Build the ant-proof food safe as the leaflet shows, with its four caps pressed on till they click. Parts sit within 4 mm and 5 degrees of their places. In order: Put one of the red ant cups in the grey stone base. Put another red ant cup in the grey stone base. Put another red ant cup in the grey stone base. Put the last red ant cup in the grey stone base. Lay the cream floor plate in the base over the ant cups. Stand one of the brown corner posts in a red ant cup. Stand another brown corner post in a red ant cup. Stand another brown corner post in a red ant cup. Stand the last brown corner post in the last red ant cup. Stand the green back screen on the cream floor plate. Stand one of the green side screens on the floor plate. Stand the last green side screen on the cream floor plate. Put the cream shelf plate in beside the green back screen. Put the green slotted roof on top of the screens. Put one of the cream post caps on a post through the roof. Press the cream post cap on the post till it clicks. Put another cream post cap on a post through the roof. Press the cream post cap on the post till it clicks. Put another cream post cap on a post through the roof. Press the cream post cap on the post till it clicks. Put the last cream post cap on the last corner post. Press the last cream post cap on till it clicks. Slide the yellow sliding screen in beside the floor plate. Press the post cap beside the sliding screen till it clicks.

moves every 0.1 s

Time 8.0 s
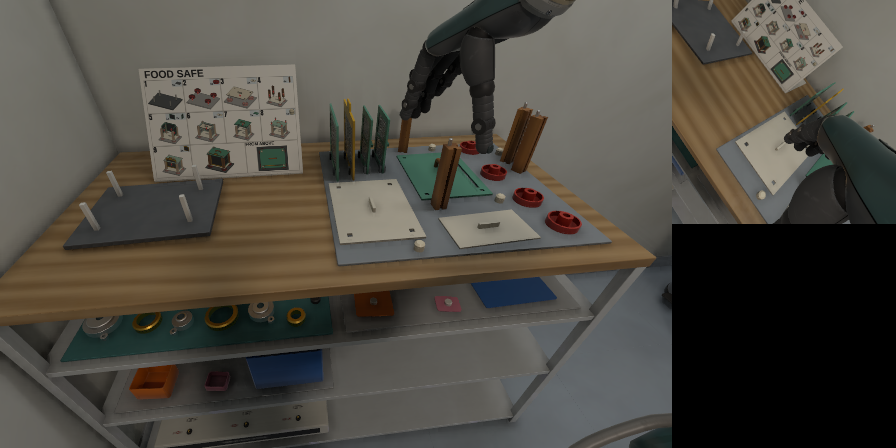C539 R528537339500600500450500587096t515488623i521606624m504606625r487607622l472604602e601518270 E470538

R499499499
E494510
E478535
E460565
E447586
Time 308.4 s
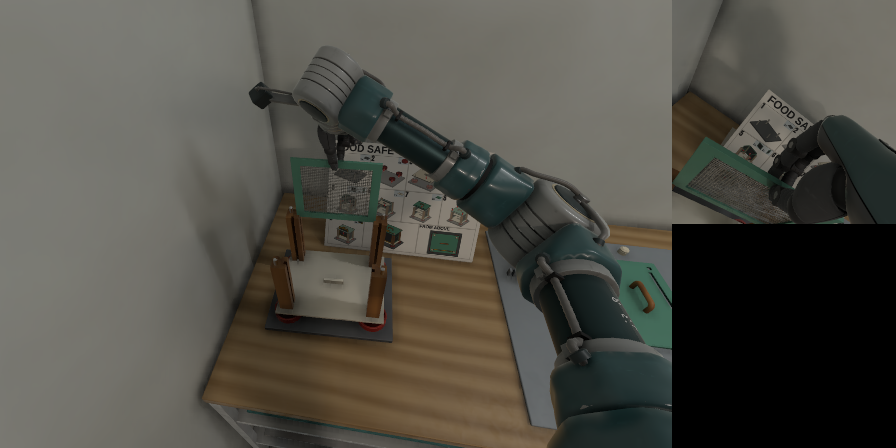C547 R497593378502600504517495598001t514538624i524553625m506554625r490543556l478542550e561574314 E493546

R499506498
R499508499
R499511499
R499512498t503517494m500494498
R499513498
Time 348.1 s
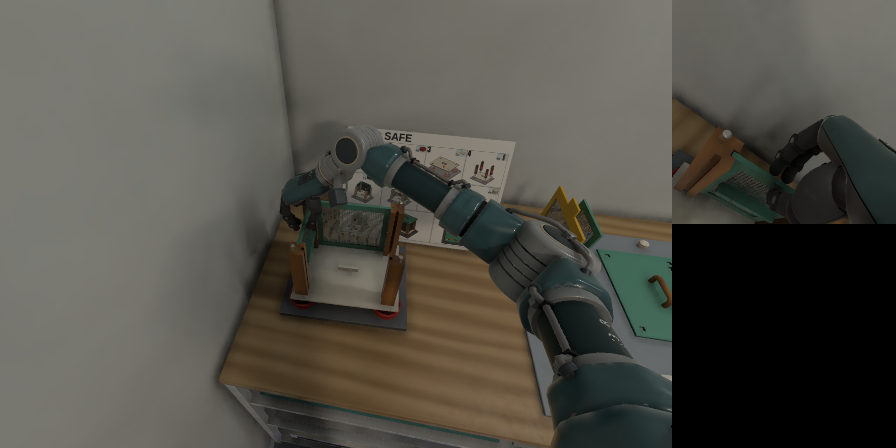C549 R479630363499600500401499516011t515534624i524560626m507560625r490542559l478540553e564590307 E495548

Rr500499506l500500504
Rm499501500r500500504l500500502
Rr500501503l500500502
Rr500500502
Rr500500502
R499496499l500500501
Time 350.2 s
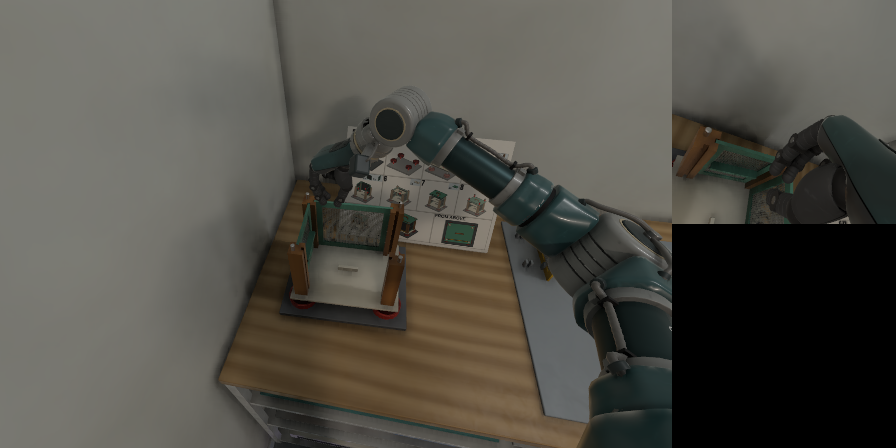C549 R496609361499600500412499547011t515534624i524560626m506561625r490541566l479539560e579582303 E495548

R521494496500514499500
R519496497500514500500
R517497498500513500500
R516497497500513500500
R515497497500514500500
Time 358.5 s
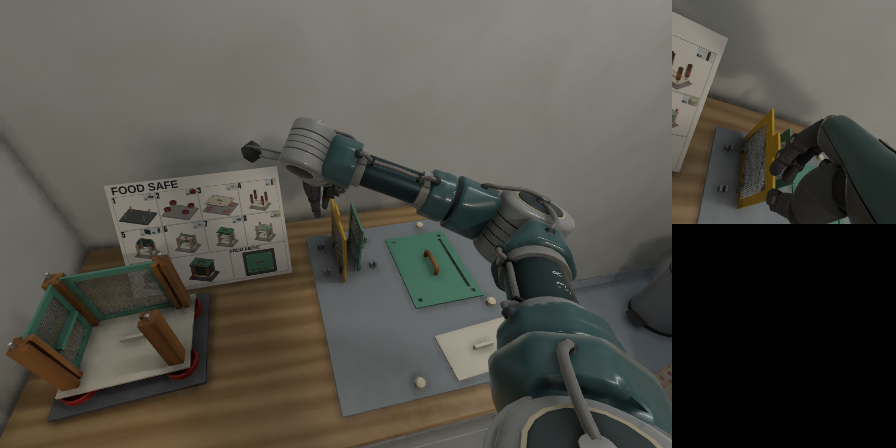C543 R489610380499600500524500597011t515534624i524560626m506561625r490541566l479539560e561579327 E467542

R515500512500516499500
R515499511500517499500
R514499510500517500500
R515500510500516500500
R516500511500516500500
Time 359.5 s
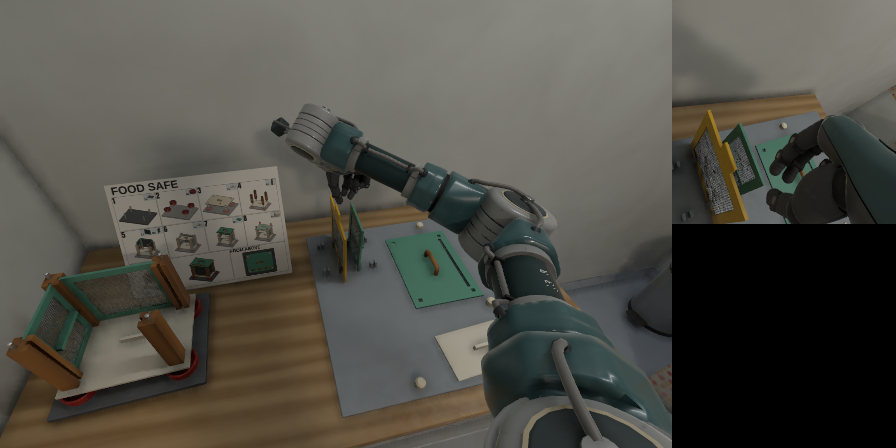C543 R502611390500600500563500577011t515534624i524560626m506561625r490541566l479539560e556580329 E467542

hold
R502502502500505500500
R504505507500510500500e492499502
R505507510500512500500
R505508511500512500500
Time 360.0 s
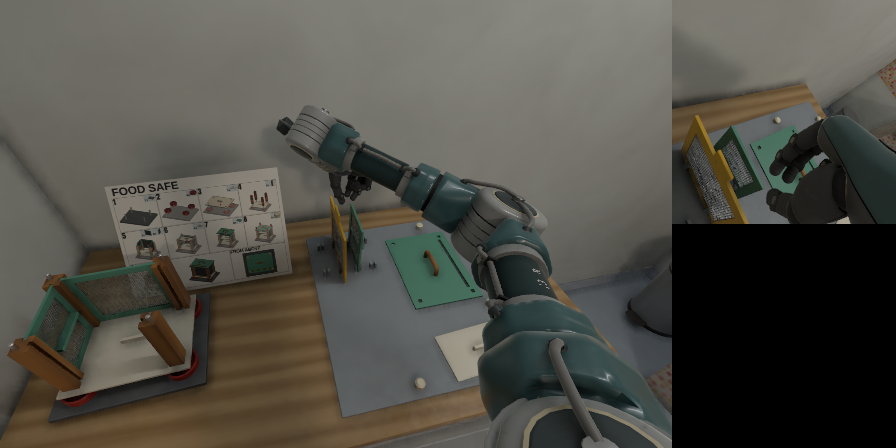C543 R503614393500600500571500570011t515534624i524560626m506561625r490541566l479539560e554581329 E467542

R505508510500512500500
R506507509501513500500
R506506509501513500500
R506506509500512500500
R505506509500512500500
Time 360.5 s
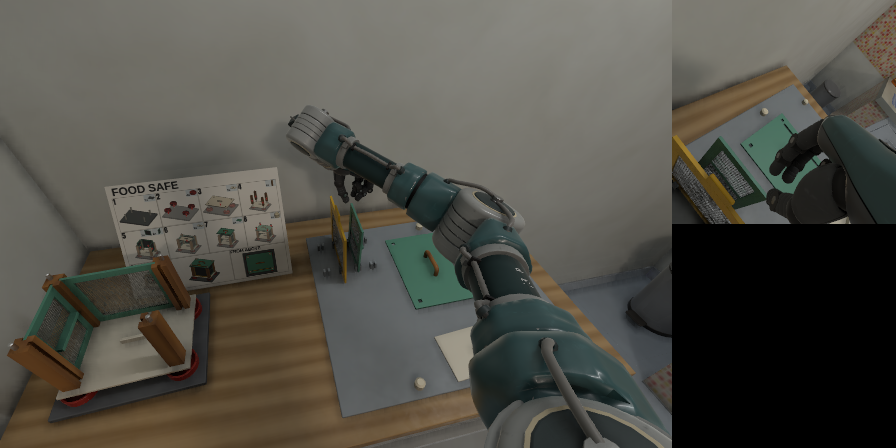C543 R507618399499600500586501551011t515534624i524560626m506561625r490541566l479539560e547582331 E467542

R506507508500512499500
R506507508501512499500
R506507509501512500500
R506507509500512500500
R506507508500512500500
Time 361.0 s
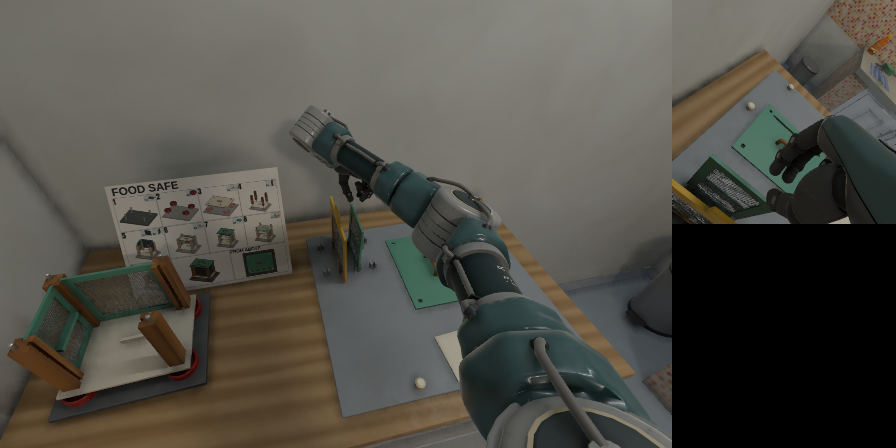C543 R510623404500600499595500531011t515534624i524560626m506561625r490541566l479539560e540582332 E467542

R505506507501511500500
R504505506501509500500
R503507503500506500500
R502510500
R501513499
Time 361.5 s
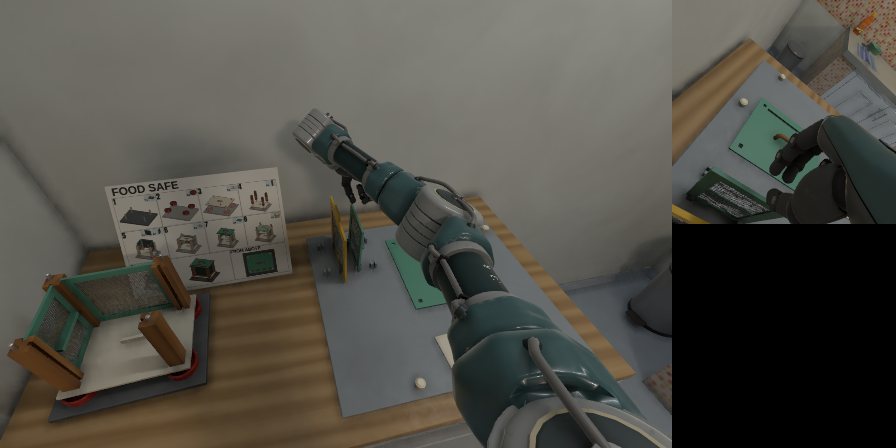C544 R512627407500600500598500520011t515534624i524560626m506561625r490541566l479539560e534582332 E467542

R501514499
R500514498
R499513498
R500513498
R501514498
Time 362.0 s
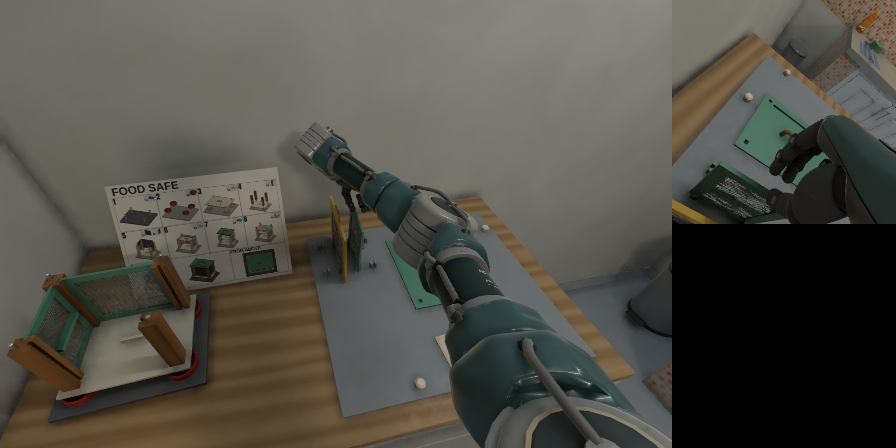C543 R512635407500600500598500520011t515534624i524560626m506561625r490541566l479539560e533585332 E467542

R500513498
R498510498
hold
hold
hold
hold
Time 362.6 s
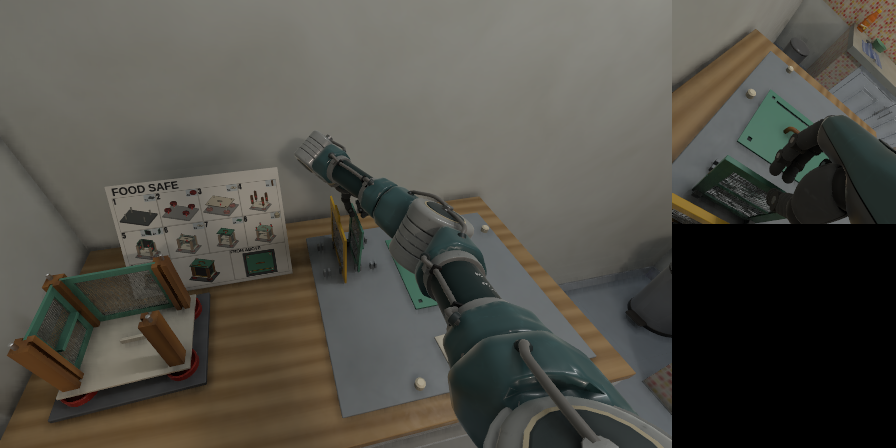C543 R512638407500600500598500520011t515534624i524560626m506561625r490541566l479539560e532587331 E467542

R500502498
R500504499
R499505499
R499505498
R499506497
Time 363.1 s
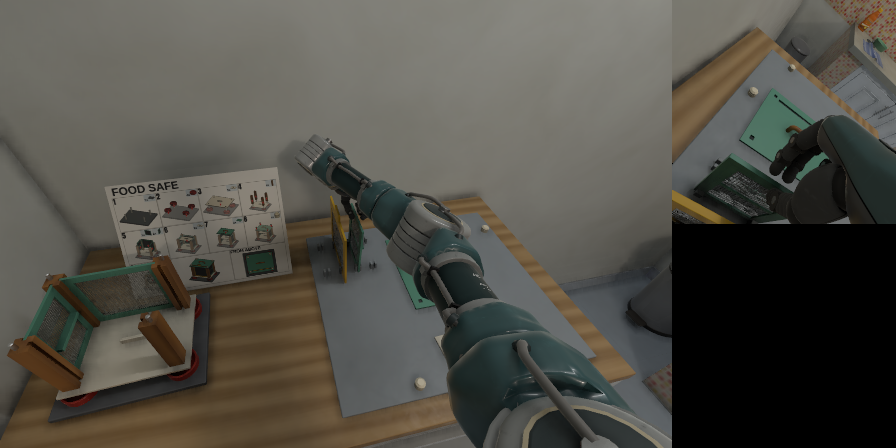C544 R512641408500600500598500520011t515534624i524560626m506561625r490541566l479539560e531587331 E467542

R500506497
R500504497
hold
hold
R500499498
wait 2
Rt500505500i500495500m500495500
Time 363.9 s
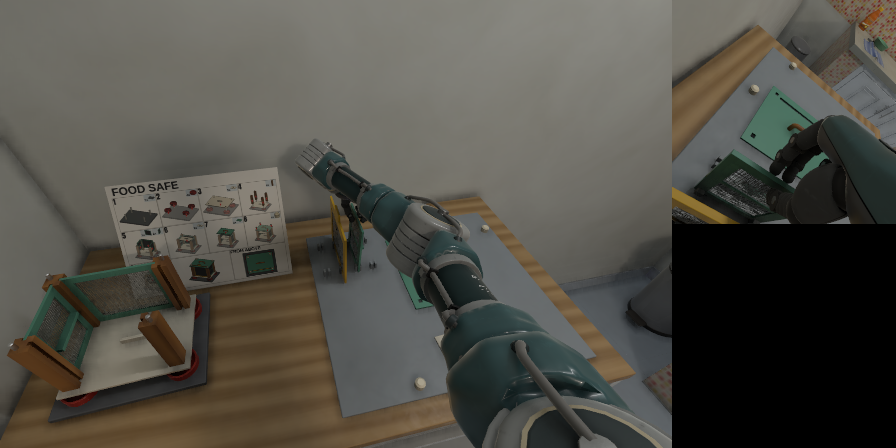C543 R512643408500600500598500520011t515534624i524560626m506561625r490541566l479539560e531588330 E467542

hold
Rt500505500i500494500m500495500
Rt500505500i500494500m500495500
Rt500500499i500499500m500497500
Rt501508497i499496498m500498498l500500499
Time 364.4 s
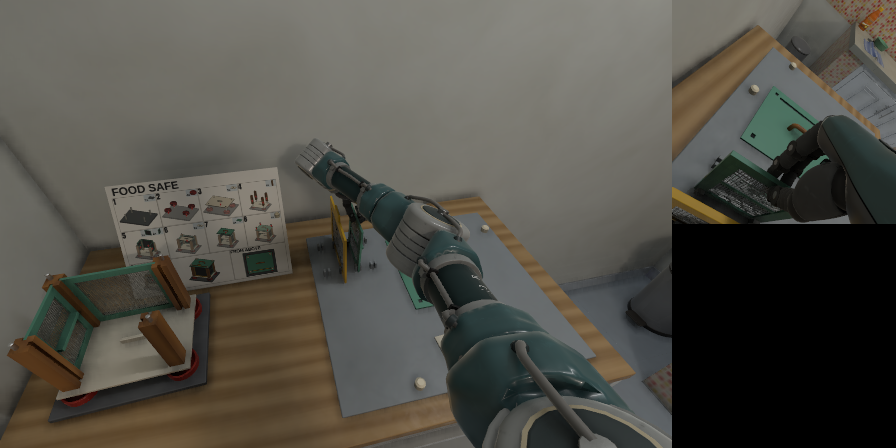C543 R512642408500600500598500520003t515536625i524554626m506555626r490541566l479539560e531588331 E467542

Rt502515495i498494497m500496497r500500497l501500498
Rt502520493i498491496m500494496l501500497
Rt502518493r500500497
Ri498490496m499492496r500500497l501500497
hold
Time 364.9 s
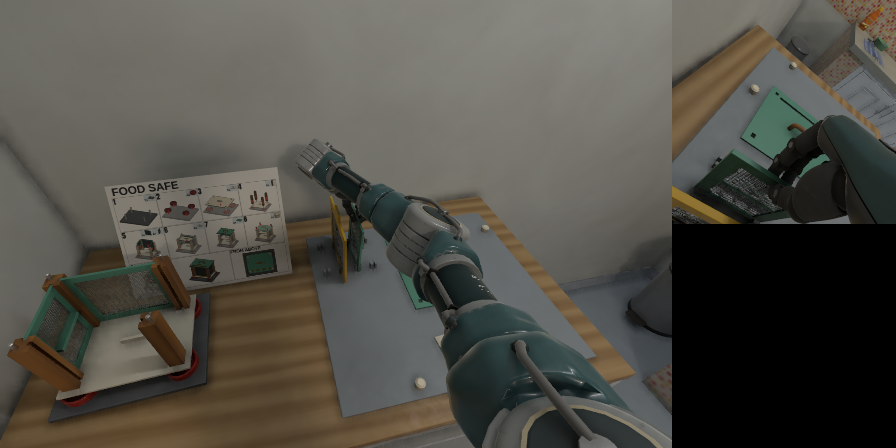C544 R512643407500600500598500520000t515539624i524555626m506555625r490540561l479539556e531588330 E467542

R500498497r500500497l500501498
Rr500500497l500500498
hold
Rr500501497l500501498
hold
R500498498
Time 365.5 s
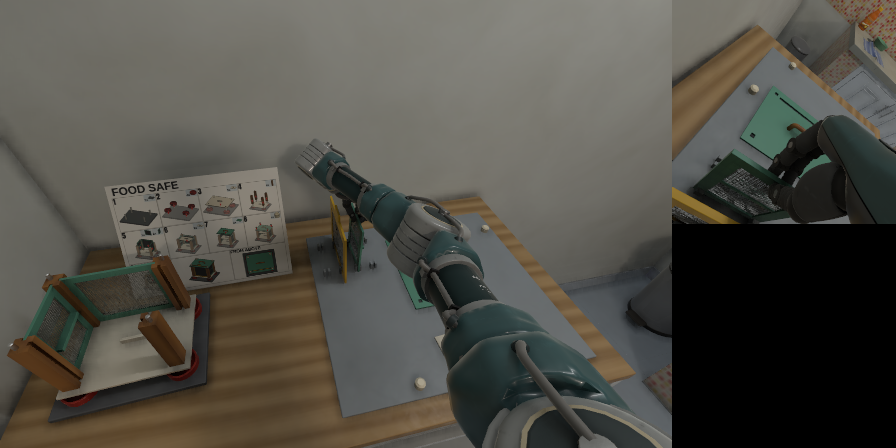C544 R512642407500600500598500520000t515539624i524554626m506555625r490541557l479540552e531588330 E467542

R500496498e499495502
R500494498r499501499l500501499
R501492498
R501491498
R500487498
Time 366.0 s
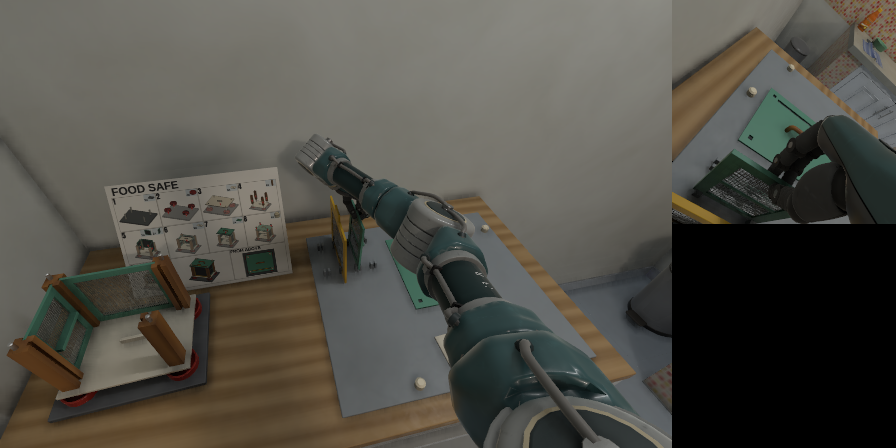C544 R512639407500600500598500520000t515539624i524554626m506555625r490542556l478541551e532587331 E467542

R500485498
R499484498
R500485498
R499487497
R500489497
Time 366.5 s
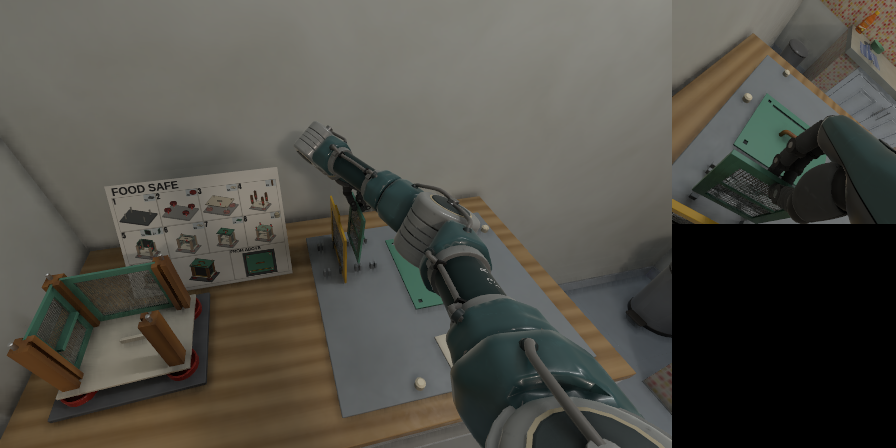C544 R512633407500600500598500521000t515539624i524554626m506555625r490542556l478541551e533584332 E467542

R500492497
R500494498
R500496498
hold
hold
hold
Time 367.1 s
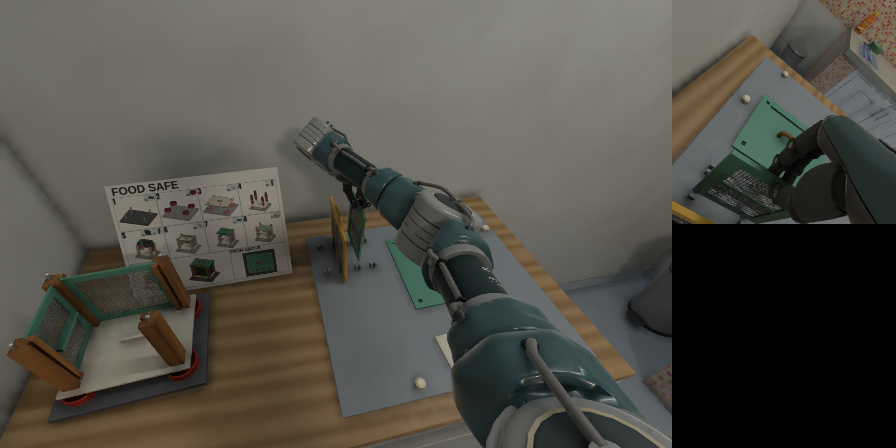C544 R512631407500600500598500520000t515539624i524554626m506555625r490542556l478541551e534583332 E467542

R503493497
R506487496
R509481495
R510479495
R510478495
